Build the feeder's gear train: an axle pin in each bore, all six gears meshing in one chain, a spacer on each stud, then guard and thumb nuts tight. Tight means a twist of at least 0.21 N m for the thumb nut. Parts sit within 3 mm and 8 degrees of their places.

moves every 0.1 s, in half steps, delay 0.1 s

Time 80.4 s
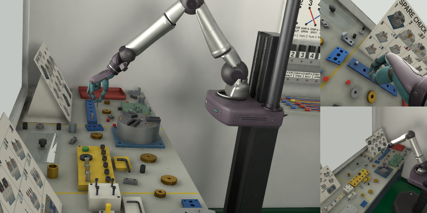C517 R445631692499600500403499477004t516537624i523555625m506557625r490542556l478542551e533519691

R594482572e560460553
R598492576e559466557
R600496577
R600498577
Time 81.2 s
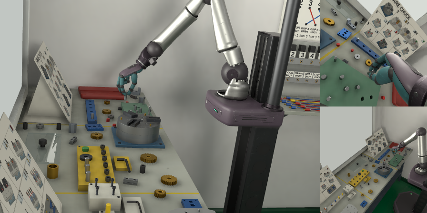C517 R476628716499600500403499477004t516537624i523555625m506557625r490542556l478542551e552508706

R578518562
R563530549
R544538534
R527540520
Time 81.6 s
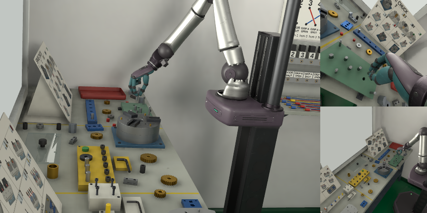C517 R488631726499600500403499477004t516537624i523555625m506557625r490542556l478542551e557507711

R514532509501502498500
hold
hold
R503502500500500500500
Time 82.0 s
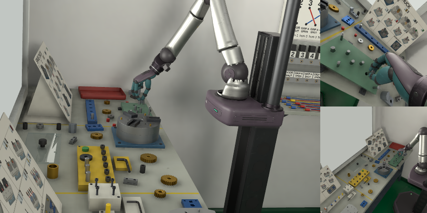C517 R490636728500600500403500478004t516537624i523555625m506557625r490542556l478542551e555509714

hold
hold
R500502500
R500506500503500500500
R498510499
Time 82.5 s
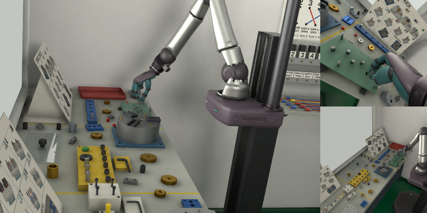C517 R490637728500600500403500478004t516537624i523555625m506557625r490542556l478542551e554509715

R500514497
R500516497503500500500
R500516500
R500514500
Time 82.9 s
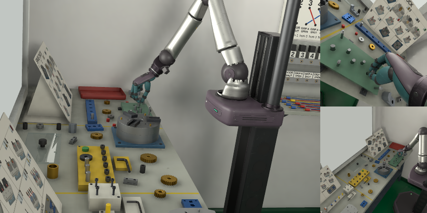C517 R490639727501600502403501478004t516537624i523555625m506557625r490542556l478542551e553510716

R501512498
R501512498
R503512500
R503512500
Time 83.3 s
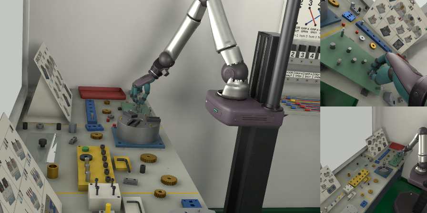C517 R490642727501600502403501478004t516537624i523555625m506557625r490542556l478542551e551511717

R503512500
R501510498
R501510498
hold
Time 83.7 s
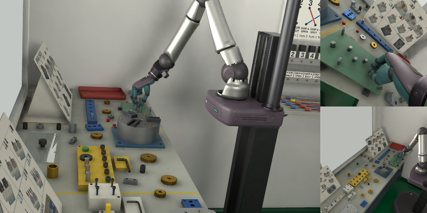C517 R490643727501600502403501477004t516537624i523555625m506557625r490542556l478542551e550512718

hold
Rt500508498m499495498
Rt500510497i500496499m499494498
Rt500511496m500493497
Ri499496498m500494497
Rt500505498i499499499m500497498
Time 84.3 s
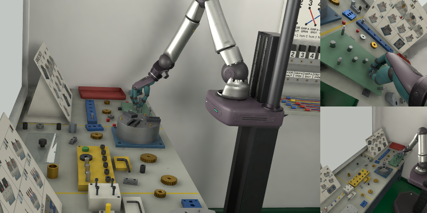C517 R490644727500600502403501478002t516538624i524554625m506557625r489542556l478542551e549512718

Rt500499500i500501500m499500500
R503500500t500497500i500503500m500502500
R502498501t500496500i500505500m500504500
R503492500t500496500i500505500m500505500
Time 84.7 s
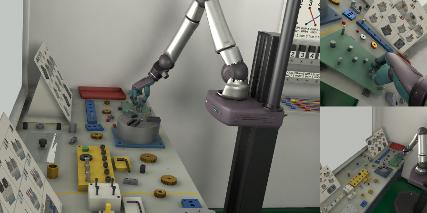C517 R490644727500600502403501477006t516536624i524556625m505558625r490542556l478542551e549512718

R503482500
R503472500i500503501r500499504l500500502
R503462500497500500500t500498501i500503501l500499503
R503464500496500502500m501501501r501497505l501497505
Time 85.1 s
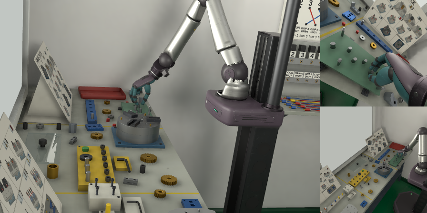C517 R490641727500600502403501478014t515532624i524561625m505562625r490542558l478542552e551511717

Rm501501500r500499505l501498505
R502488501497500500500r500499505l500500503
Rr500501503l500500503
Rr500500502
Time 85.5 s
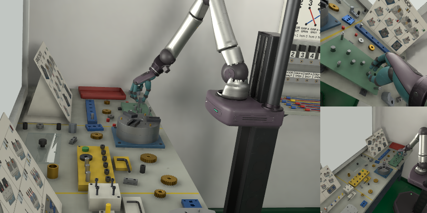C517 R490637727500600500403500477017t515531625i524563626m506563625r490540564l478540557e554509715

hold
Rr500500501l501500501
R501498498t500499500i500501500
R501490498
R497480495i500502500m500501501
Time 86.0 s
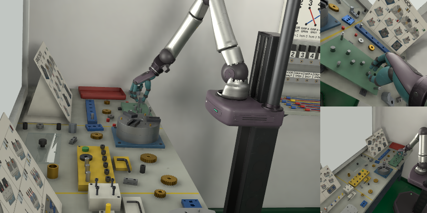C517 R490637727500600500403500477018t515530625i524563626m506563625r490540566l479539559e554509715

R489470485t500499500i500501500
R478468474i500501500m500501500
R462474458
R449482442
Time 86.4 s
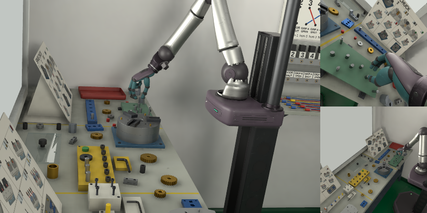C517 R486633724500600500403500477020t515529625i524564626m506564625r490540566l479539559e555507711

R435490428
R428496417
R422500412
R421502411
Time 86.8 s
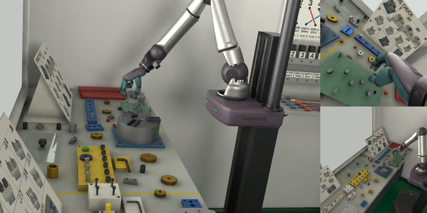C517 R477632713500600500403500477020t515529625i524565626m506564625r490540566l479539559e553508708

R419502410
R419502407
R420502408
R421502411
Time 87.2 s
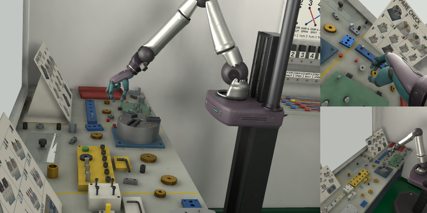C517 R462632697501600500403501477020t515529625i524565626m506564625r490540566l479539559e543512700

R421500411
R421502411i500499500
R428514417
R441530430t500502500
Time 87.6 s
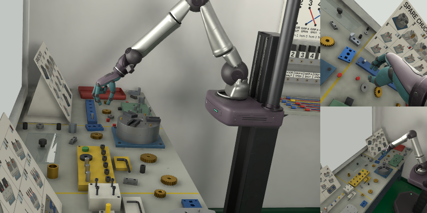C517 R450633684501600500403501477020t515529625i524564626m506564625r490540566l479539559e537516691

R458542450t500501500m500499500
R474550468
R487546484
R495540496e472524521
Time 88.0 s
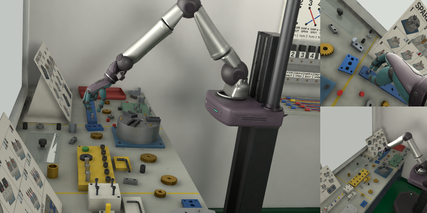C517 R443640676500600500403500477018t515530625i524564626m506564625r490540566l479539559e529522684

R498524499
hold
hold
hold
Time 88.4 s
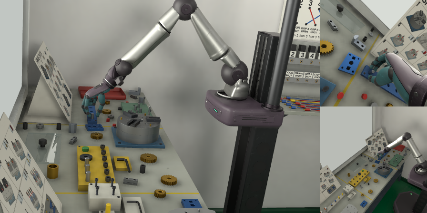C517 R443644676500600500403500477018t515530625i524564626m506563625r490540566l479539559e526525687

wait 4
R500500503
hold
hold
hold
Rt500504500i500496500m500496500
Rt500505499i500497500m500498500
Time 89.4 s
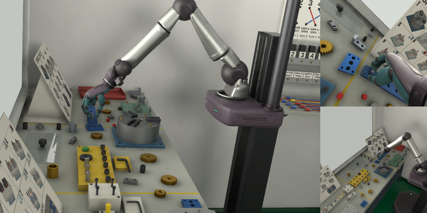C517 R442644676500600500403500477018t515530625i524564626m506563625r490540566l479539559e526525687

Rt500503500i500496500m500497500
R503498503t500505499i500497499m500498499
Rt500503500i500495500m500496500
Rt500504500i500495500m500496500
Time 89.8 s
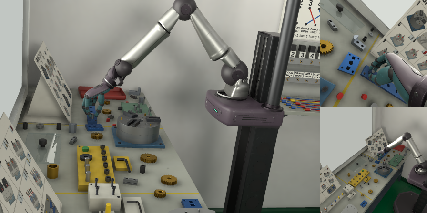C517 R442644676500600500403500477009t515536624i524559625m506560625r490540566l479539559e526525687

Rt500503500i500495500
Rt500501500i500499500m500500499
R502500501t501507497i499497498m500498498r500500499l500500499
Rt501512495i498495497m500495497r500500497l500500497
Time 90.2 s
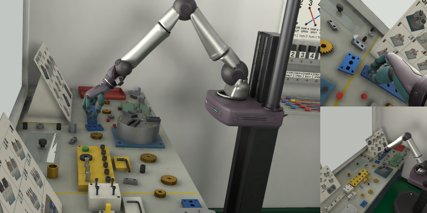C517 R443644676500600500403500477005t515537624i524556626m506558625r490540566l479539559e526525687

Rm500495498
Rt501507498i499496499m500496499r500500497
Rr500500497l501501498
Rl501501498
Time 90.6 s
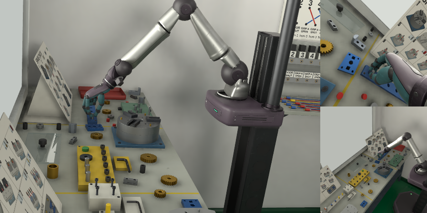C517 R442644676500600500403500477004t515538623i524556625m507558625r490540562l479539556e526525687

Rr500500497l501501498
Rt500508497r500500497l500500498
hold
R502496501t500509497i499495498r500501497l500500498
R502492501m499496498
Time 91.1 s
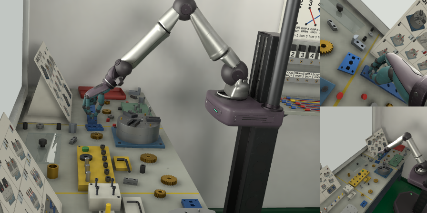C517 R442644676500600500403500477004t515538624i524556625m507558625r490540559l479540553e526525687

R502486501t501509497m499495498l500501498
R502484501r500501499
R503484500
R502484501
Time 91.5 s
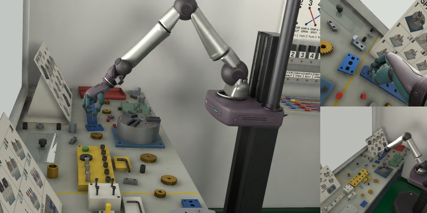C517 R442643676500600500403500477003t515538623i524555625m506557625r490542557l479541551e527524685

R502480501r499501499l500501500
R502474501t501510497
R506466505
R514456514
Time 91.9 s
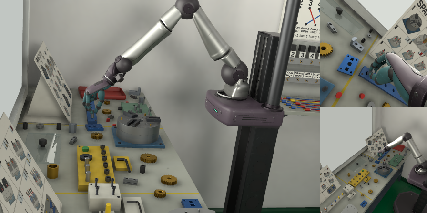C517 R442640676500600500403500477003t515538623i524555625m506557625r490542556l478542551e528523684

R524448530i499495498
R535442549
R548450568i499494498
R559466585t501510496m500495497
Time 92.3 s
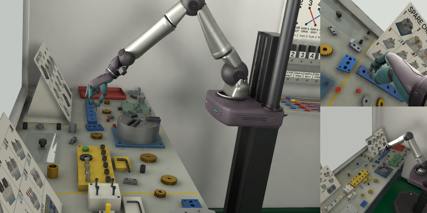C517 R446631681500600500403500477002t515539624i524556625m506557625r490543556l478542551e536517685

R567482594t501511496e541468560
R572492598e539474563
R573496600e538478560
R575498601e538480557
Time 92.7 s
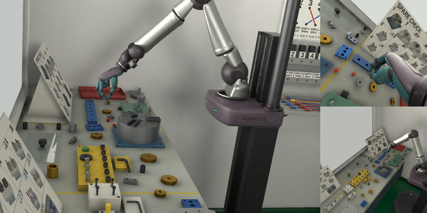C517 R456628696500600500403500477002t515539623i524556625m506557624r490543556l478542551e543512695

R575498601e536484551
R572498601i498493497m500494498
R572500601
R572500601
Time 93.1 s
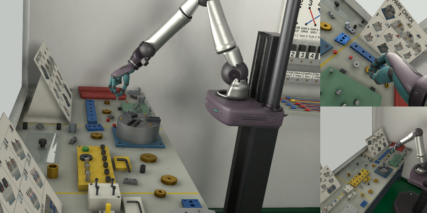C517 R467628710500600500403500477002t515539623i524555625m506557624r490543556l478542551e547509701

R572504598
R567508594
R559516582
R546528567
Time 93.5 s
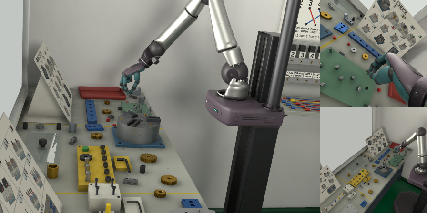C517 R479629728500600500403500477002t515539623i524555625m506557625r490543556l478542551e552509709

R533538545
R520540527
R511532512
hold
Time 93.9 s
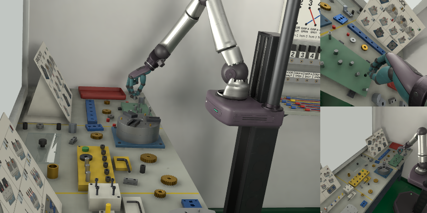C517 R484634735500600500403500477002t515539623i524555625m506557625r490543556l478542551e550510714

hold
R503502500
hold
hold
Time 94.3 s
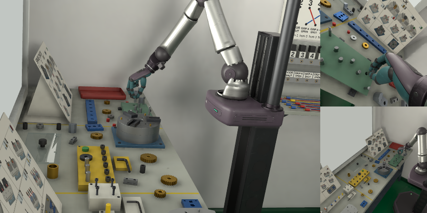C517 R484636735500600500403500477002t515539623i524555625m506557625r490543556l478542551e549511715

R501502498502500501500
R501506498502500504500
R501512498503500505500
R501514498504500508500
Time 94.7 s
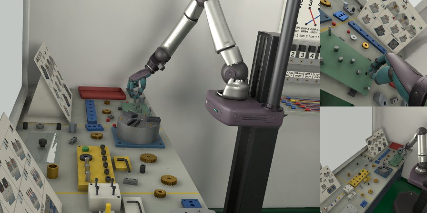C517 R484637735499600501403499477002t515539623i524555625m506557625r490543556l478542551e549512715

R501516498
R503516500
R503514500
R503514500502500501500
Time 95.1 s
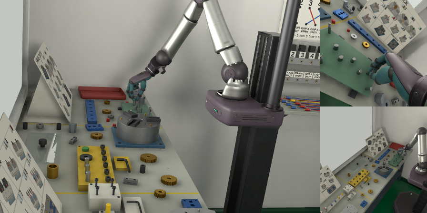C517 R484640735496600502403497477002t515539623i524555625m506557625r490543556l478542551e548513718

R503512500
R503512500
R502510501
R500510500
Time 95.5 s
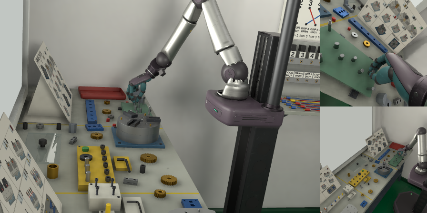C517 R484642735496600503403496477002t515539623i524555625m506557625r490543556l478542551e546514719

R500510500
R503510500
R503508500
hold
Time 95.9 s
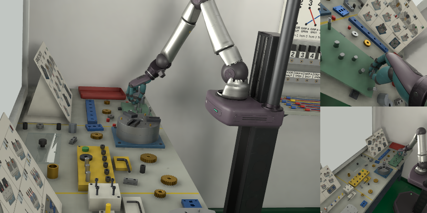C517 R484644735496600503403496477001t515539623i524555625m506557624r490543556l478542551e545515720

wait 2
Rt501508498i499496499m500496498
R501502498t500503499i500499499m500498499
R501500498t500499500i500501500m500501500
R501496498t500497500i500503500m500503500
R503488500t500496500i500505500m500505500
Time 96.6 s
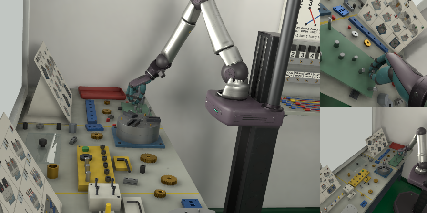C517 R484644735496600503403496477005t515537624i524556625m506558624r490543556l478542551e545515720

R503478500
R502466501497500495500i500503500r500500501
R500460500494500492500t500498501i500503501m500501501r500498503l500500503
R500468500t500497501m500501501r500498506l501498505
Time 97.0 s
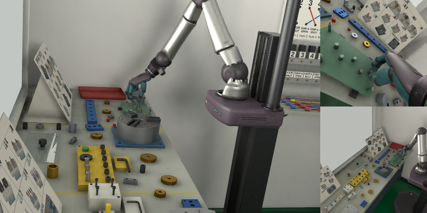C517 R484639735498600501403498477012t515534624i524561625m506562624r490542557l478542552e548513718

R502482501497500495500r500499504l501498506
Ri499501500l500499503
R502496501t500499500m501501500r500500502l500500502
Rl500500502
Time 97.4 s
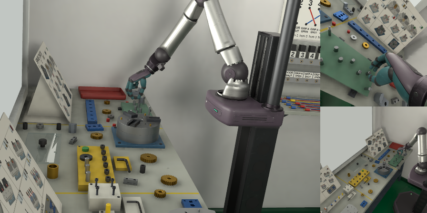C517 R484637735500600500403500477016t515531625i524562625m506562625r490541561l478540557e548512716

Rr500500502
Rr500500502
R498496499t500497500i500503500m500502500r500500502l500499501
R492490501r500500502
R479484503t500495500i500505500m500505500
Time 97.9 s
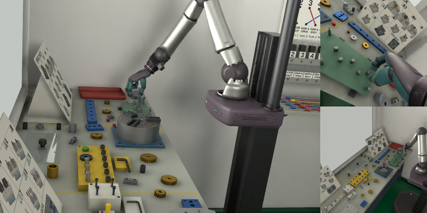C517 R484637735500600500403500477019t515530625i523564625m507564625r490541565l478540559e548512716

R462480508r500500501
R447484514t500495500i500505500m500505500l501500500
R431494521500502500500
R416502529t501495500i500505500m500505500
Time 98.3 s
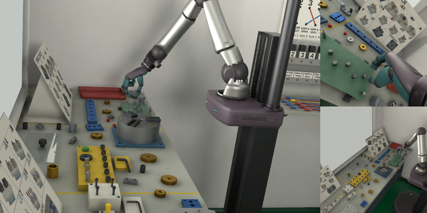C517 R479635736500600500403500477028t514525625i523568625m507568625r490541566l478539559e547512715

R405506533502504501500
R401508535t500495500i500505500m500505500
R404508535t500496500
R418516531500502500500
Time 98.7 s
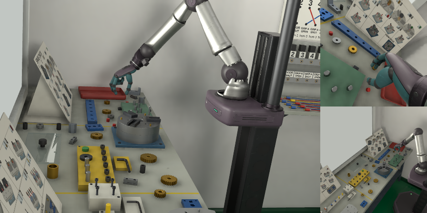C517 R462636742500600500402500479039t515520625i523574625m507574625r490541566l479539559e536520716

R438528522
R459536512e458542510
R476536506502502501500
R487528503
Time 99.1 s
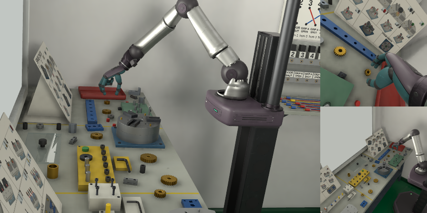C517 R452640746501600500402501480043t515518625i523576625m507576625r490541566l479539559e528527718

hold
R500506500
hold
hold
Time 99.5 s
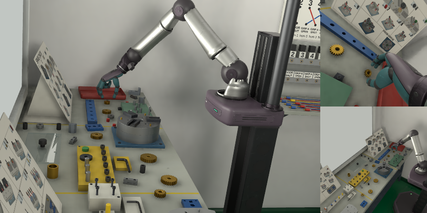C517 R451643746500600500402500480043t515518625i523576625m507576625r490541566l479539559e527529719

hold
hold
hold
R503498497
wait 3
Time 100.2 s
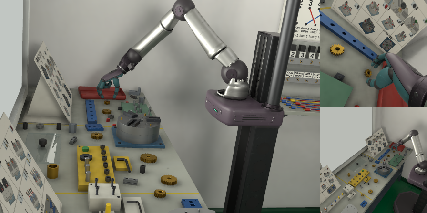C517 R451643746500600500402500480043t515518625i523576625m507576625r490541566l479539559e527529719

R501502498
R500508500t500502500
R500516500t500501500i500499500m500499500
R500520500t500502500i501500500
R501524498i500498500
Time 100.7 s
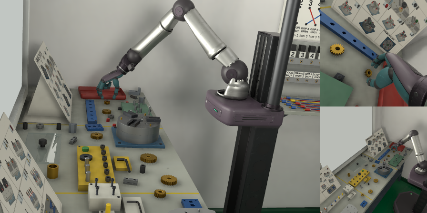C517 R450645746500600500402500480041t515519625i523575625m507575625r490541566l479539559e527530720

R501524498
R501522498
R501518498
Rm500499500
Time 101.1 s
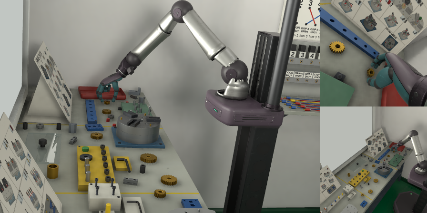C517 R450649746500600500402500480039t515520625i523574625m507575625r490541566l479539559e526532721

hold
hold
Rt500505500i500495500m500495500
hold
